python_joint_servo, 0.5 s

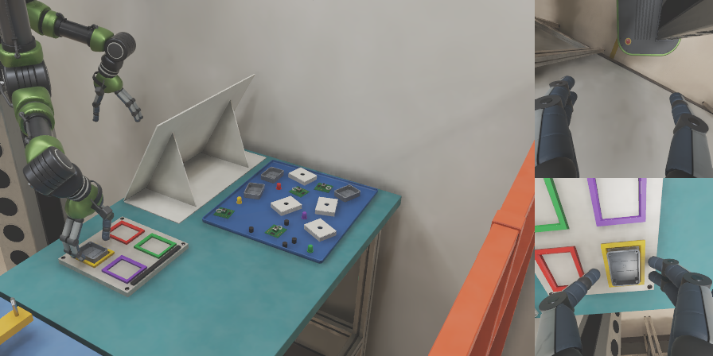R joints 59 -17 101 33 -105 59, 245 -386 906, 0 -2 -100, -43 -90 2, 67, tips 0 -42 146, 12 41 147, -12 42 147. L joints -4 -49 124 0 -108 -1, 99 220 945, 12 -1 -99, -99 9 -12, 126, tips 0 75 145, 12 -74 147, -12 -74 147. Torso joints 832. Base. Camera 754 -1384 1695, -9 86 -50, 99 11 1
right.servo_j([1.030, -0.297, 1.762, 0.578, -1.836, 1.027])
right.gripper.move(0.067)
right.move_thumb(0.000, -0.042, 0.146)
right.move_index(0.012, 0.041, 0.147)
right.move_middle(-0.012, 0.042, 0.147)
left.servo_j([-0.076, -0.858, 2.168, -0.006, -1.885, -0.012])
left.gripper.move(0.126)
left.move_thumb(0.000, 0.075, 0.145)
left.move_index(0.012, -0.074, 0.147)
left.move_middle(-0.012, -0.074, 0.147)
torso.move(0.832)
base.move(0.000, 0.000, 0.000)

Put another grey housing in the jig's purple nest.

right.servo_j([0.721, -0.233, 1.953, 0.686, -1.858, 1.443])
right.gripper.move(0.068)
right.move_thumb(0.000, -0.043, 0.146)
left.servo_j([-0.077, -0.857, 2.168, -0.006, -1.885, -0.011])
